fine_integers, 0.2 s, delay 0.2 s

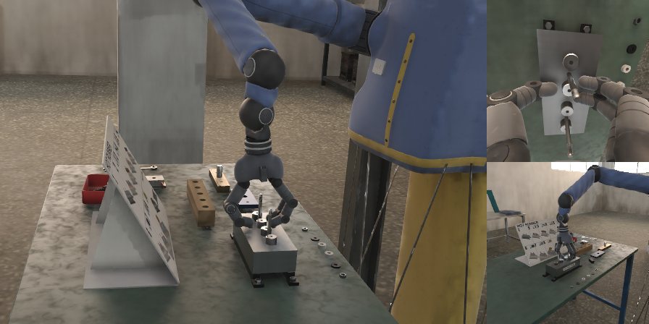R 623 210 75, -10 2 -100, -98 19 10, 32, tips 0 -28 159, 15 26 161, -15 27 160. Base. Camera 1184 1356 604, -39 -88 -29, -92 39 5
62281,20964,7504,19533,-23769,-1188,3246,0,-2836,15855,1517,2633,16069,-1517,2688,16029,0,0,0

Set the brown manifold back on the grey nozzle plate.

62286,20946,8034,19533,-23771,-1193,3204,0,-2811,15858,1517,2647,15969,-1517,2621,16024,0,1,-1
